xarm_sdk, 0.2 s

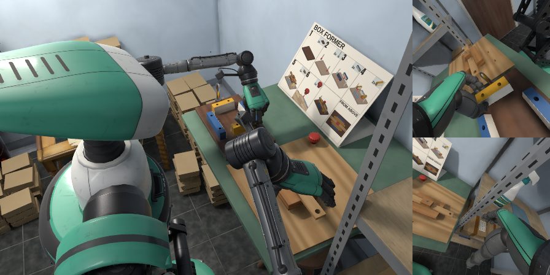R 381 -104 1140, 0 0 -100, 100 0 0, 96, tips 15 -12 123, 21 106 124, 4 106 125, -13 107 122, -28 104 102. L 443 399 894, -4 -2 -100, -17 99 -1, 21, tips 15 -29 124, 23 -65 125, 6 -64 125, -10 -43 56, -22 -42 51. Base. Camera 165 -477 1743, 9 70 -71, 98 -20 -8
right.set_servo_cartesian([380.8, -103.8, 1140.1, -179.8, 0.0, 90.0])
right.set_gripper_position(850)
right.move_thumb(14.9, -12.0, 123.1)
right.move_index(21.1, 105.7, 124.2)
right.move_middle(3.9, 106.2, 125.3)
right.move_ring(-12.5, 106.7, 121.6)
right.move_little(-28.2, 104.4, 102.2)
left.set_servo_cartesian([443.0, 398.9, 893.6, -179.5, -2.6, -170.4])
left.set_gripper_position(184)
left.move_thumb(15.0, -28.7, 124.0)
left.move_index(23.2, -64.8, 124.7)
left.move_middle(6.0, -64.3, 124.8)
left.move_ring(-9.8, -42.7, 55.8)
left.move_little(-21.7, -41.9, 51.1)
base.move(0.0, 0.0, 0.0)

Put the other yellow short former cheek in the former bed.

right.set_servo_cartesian([380.4, -104.0, 1140.3, -179.8, 0.0, 90.0])
right.move_index(21.1, 105.6, 124.3)
right.move_ring(-12.6, 106.7, 121.6)
left.set_servo_cartesian([442.4, 399.6, 879.2, -179.9, -2.1, -170.8])
left.set_gripper_position(49)
left.move_thumb(17.0, -48.8, 117.8)
left.move_index(22.2, -55.8, 121.9)
left.move_middle(5.6, -54.3, 120.9)
left.move_ring(-10.2, -42.5, 56.0)
left.move_little(-21.0, -41.0, 51.8)
base.move(0.0, 0.1, 0.0)
